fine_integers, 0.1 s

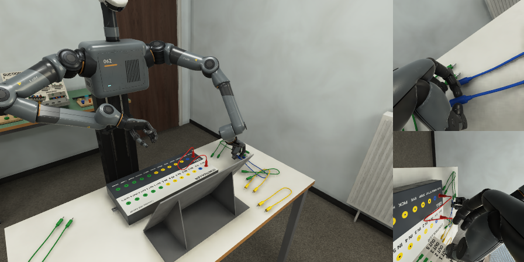R 379 -22 223, 70 25 -67, -34 94 0, 35, tips 16 21 124, 26 72 124, 6 72 124, -13 40 67. L 521 441 22, 0 0 -100, 13 -99 0, 1, tips 17 -33 107, 25 -56 109, 6 -45 65, -13 -42 58. Base. Camera 1216 -447 763, -68 57 -46, 63 77 2
37909,-2159,22309,-3965,22770,1730,3462,1639,2099,12376,2581,7200,12443,560,7223,12429,-1312,4041,6685,52066,44136,2193,31304,2110,29,91,1688,-3282,10688,2475,-5583,10851,560,-4462,6470,-1346,-4200,5760,0,0,0

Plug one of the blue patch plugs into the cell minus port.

37901,-2164,22307,-3965,22769,1730,3486,1631,2109,12376,2590,7204,12441,560,7229,12425,-1324,4067,6721,51761,44124,2227,31303,2105,28,0,1786,-3642,10564,2386,-5290,10699,560,-4464,6459,-1333,-4204,5750,-17,0,0
